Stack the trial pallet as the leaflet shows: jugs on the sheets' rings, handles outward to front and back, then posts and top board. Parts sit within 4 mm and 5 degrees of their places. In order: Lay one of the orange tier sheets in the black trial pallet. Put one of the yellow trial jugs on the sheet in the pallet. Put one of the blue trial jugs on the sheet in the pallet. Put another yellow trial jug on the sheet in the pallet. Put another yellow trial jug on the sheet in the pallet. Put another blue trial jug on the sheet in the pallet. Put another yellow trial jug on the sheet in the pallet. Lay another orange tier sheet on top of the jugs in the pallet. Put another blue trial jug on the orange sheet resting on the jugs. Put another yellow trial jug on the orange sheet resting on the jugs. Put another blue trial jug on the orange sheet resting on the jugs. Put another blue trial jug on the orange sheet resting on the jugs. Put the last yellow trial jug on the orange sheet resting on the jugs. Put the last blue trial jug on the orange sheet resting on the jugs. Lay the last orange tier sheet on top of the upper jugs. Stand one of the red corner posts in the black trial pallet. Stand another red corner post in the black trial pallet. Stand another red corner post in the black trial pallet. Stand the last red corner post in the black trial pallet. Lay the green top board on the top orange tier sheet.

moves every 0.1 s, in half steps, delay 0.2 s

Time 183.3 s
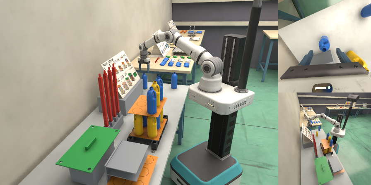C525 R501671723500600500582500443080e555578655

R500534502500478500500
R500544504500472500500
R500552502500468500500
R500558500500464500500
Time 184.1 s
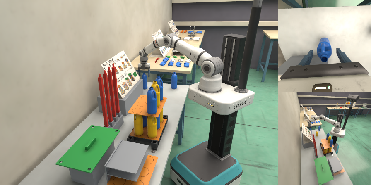C525 R501687723500600499597500477080e553588658

R500518500
R500508500
hold
hold
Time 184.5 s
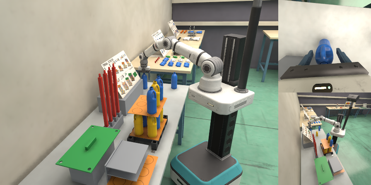C525 R501693723500600499598500482080e552591659

R500500500502500500496
hold
hold
R500498500500500500496
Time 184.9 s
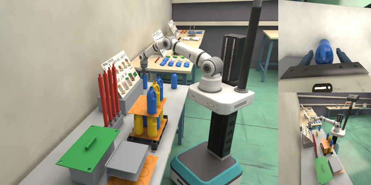C525 R501694723500600500598500482077e552591659

hold
R500500500500500500496
R500500500
R500500500500500500496
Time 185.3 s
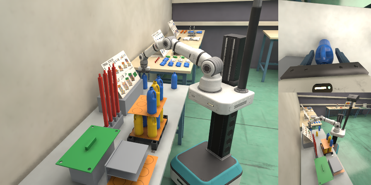C525 R501693723500600500598500482069e552591659

hold
R500500500500500500496
hold
R500500500500500500496
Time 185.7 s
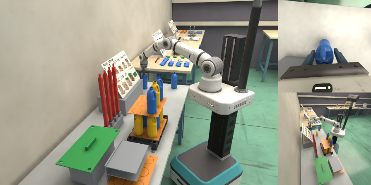C525 R501693723500600500598500482061e552591659

hold
R500498500500500500496
hold
hold
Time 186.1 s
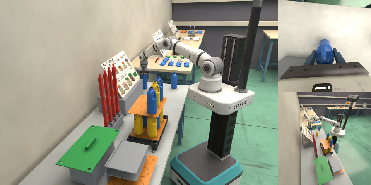C525 R501693723500600500598500482056e552591659

R500500500500500500496
hold
R500500500500500500506
hold
R500500500500500500506
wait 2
R500490500
R500480500
R500462500
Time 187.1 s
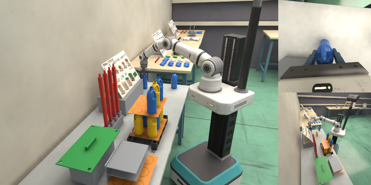C525 R501693723500600500598500482054e552591659

R502450498
R502432498498498500500
R502418496498494500500
R500404498500490500500
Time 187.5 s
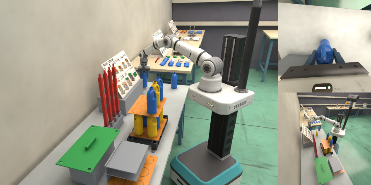C525 R501685723500600500598500482054e553585657

R498398494500484500500
R498398484500482500500
R498402472500480500500
R498410460500480500500
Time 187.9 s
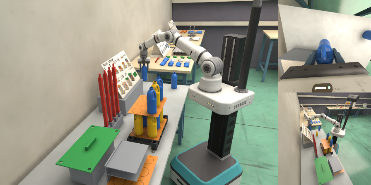C525 R501668722500600500599500489054e555576654

R500422448498480500500
R506444428498482498500
R512464412500482498500
R520476404500480500500
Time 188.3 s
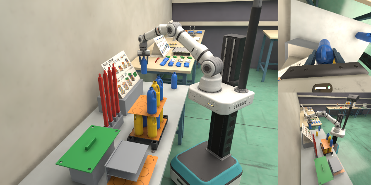C525 R501649715499600500600501503054e558562647

R524480402498480500500
R526482400498480500500
R522484396500482500500
R520484396500482500500
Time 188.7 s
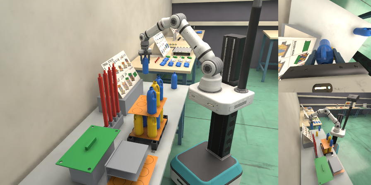C525 R505643695500600500599500517054e563546634

R520484400498480500500
R524484402498480500500
R528482400498480498500
R524480398500480498500
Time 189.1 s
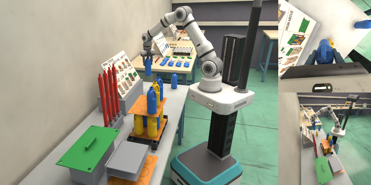C525 R509640674500600500595500531054e569535621

R516480400500480500500
R504478402498482500500
R496476402498482500500
R492478400498480500500
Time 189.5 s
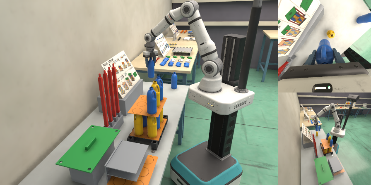C525 R514636653500600500590500544054e577526608

R490478400500480500500
R488478398500480500500
R488478398498482500500
R490476398498482500500
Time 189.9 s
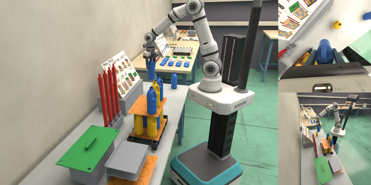C525 R513631630500600501582500557054e583521595

R492474400498480500500
R492476398498480500500
R488480398498480500500
R480486400498482500500
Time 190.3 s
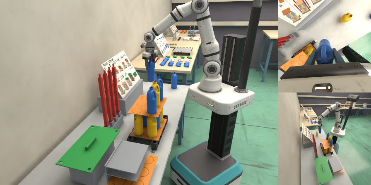C525 R511627612500600500574500567054e587520590

R476490400500482500500
R470492400500480500500
R468492400498480500500
R466494402498480500500
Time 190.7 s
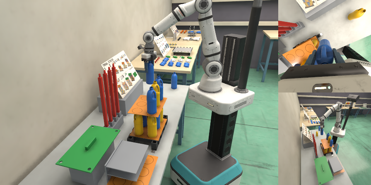C525 R508624591500600500565500576054e588519584

R466496402498480500500
R466496402498480500500
R466496404498482500500
R466496404500482500500
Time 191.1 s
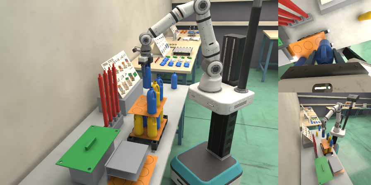C525 R501623570500600500553500585054e583521579

R466498404500482500500
R464500402498482500500
R464502402498486500500
R466508404498492500500
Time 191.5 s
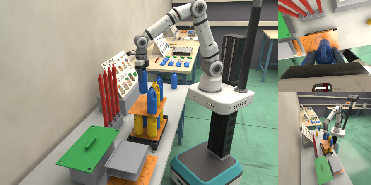C525 R494622548501600501539499592054e573525570

R470516410
R478530434
R486544460500500502506
R492552484
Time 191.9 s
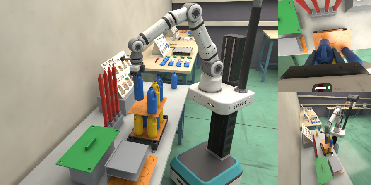C525 R488624530501600500534500594054e566529563

R498550494
R500538500
R500524502
R500510502
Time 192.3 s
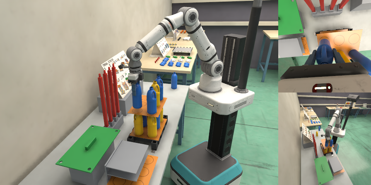C525 R485635525500600500534500594054e561534559

hold
hold
R500502500500498500500
R500506500
R498510500500496500500
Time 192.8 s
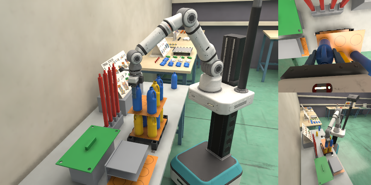C525 R485637525500600500534500594054e560534559

R498510500500496500500
R500508500
R500506500500500500517
hold
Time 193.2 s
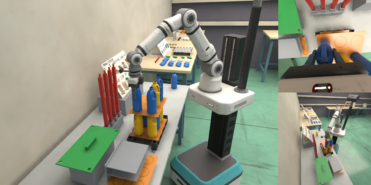C525 R485639525500600500532500595054e559535559

R500504500
hold
hold
hold
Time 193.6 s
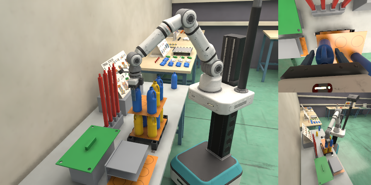C525 R485640525500600500532500595071e559535558

R500488500
R500476500
R500458500
R500444500
R500426502
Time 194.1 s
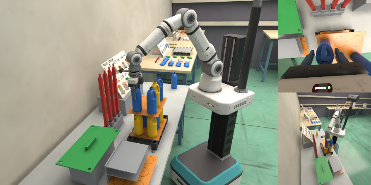C525 R485637525500600500532500595071e560534559

R502414510
R508424534500502500500
R512444558500506500509
R522464580500510498500
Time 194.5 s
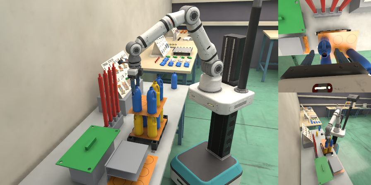C525 R485623526500600500532500595071e564531561

R528478590500512500500
R532492596500514500500
R530500596500514500500
R532504596500514498500
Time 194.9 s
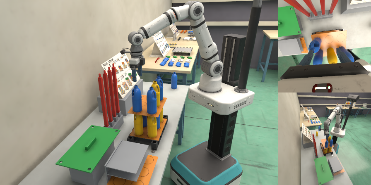C525 R490614543500600500539500592080e575524571

R536506598502514500500
R538504598502514500500
R536504596502514500500
R532504594500516500500
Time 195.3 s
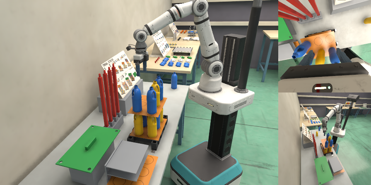C525 R496615560500600499547501588080e581521577

R530506594500514500500
R528514594502514500500
R524526594502514498500
R520542590502514498500
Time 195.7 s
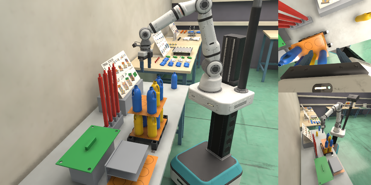C525 R503616580500600499556501583080e588519582

R518554588500514500500
R518558588502514500500
R518558588502514500500
R516558586502514500500
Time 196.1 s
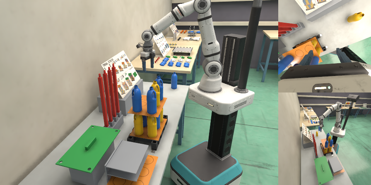C525 R507624599500600499564501577080e587520587

R516558584500514500500
R516558584500514500500
R518560584502514500500
R518558582502514500500
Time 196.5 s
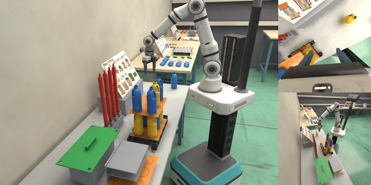C525 R511638619500600499573501569080e579523596

R518556580502514500500
R518556580502514500500
R518556582502514500500
R518554582502514500500
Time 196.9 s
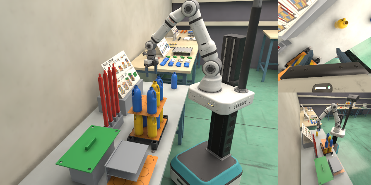C525 R514648634500600499578500562080e574526603

R518554584500514500500
R520554580500514500500
R518552576502514500500
R516542564502510500500
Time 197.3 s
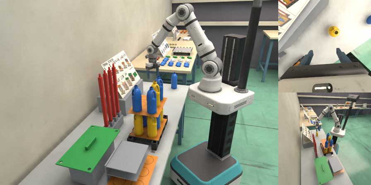C525 R518660651500600499584500554080e568532615

R514532550
R510522536
R508514522
R504506510
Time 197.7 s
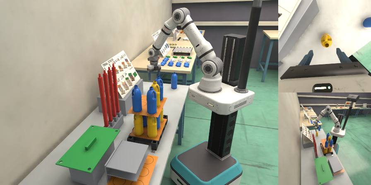C525 R522670666500600499588500547080e565540627

R502502504500502500500
hold
hold
R498506500
